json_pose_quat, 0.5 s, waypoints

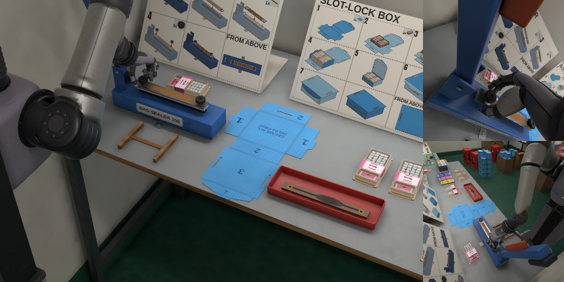R 541 11 94, 0 0 -100, 97 -26 0, 34, tips 12 16 104, 20 63 105, 5 63 105, -8 34 55. Camera -685 -938 1239, 64 38 -67, 49 -87 -3
{"arm": {"position": [0.541, 0.011, 0.094], "rotation": [0.002, -0.794, -0.608, 0.000], "gripper": 0.034, "thumb": [0.012, 0.016, 0.104], "index": [0.020, 0.063, 0.105], "middle": [0.005, 0.063, 0.105], "ring": [-0.008, 0.034, 0.055]}}

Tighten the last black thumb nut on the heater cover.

{"arm": {"position": [0.541, 0.010, 0.094], "rotation": [0.002, -0.666, -0.746, 0.000], "thumb": [0.012, 0.015, 0.104], "middle": [0.004, 0.063, 0.105]}}
